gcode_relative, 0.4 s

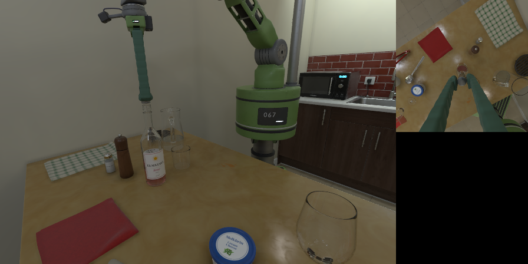R 567 -512 1245, 0 0 -100, -93 -37 0, 32. Camera 1186 -273 1320, -94 -11 -32, -10 99 -4

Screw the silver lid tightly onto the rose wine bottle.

G91 G1 X0.1 Y0.4 Z-10.9 A0.0 B0.0 C0.0 S27.7
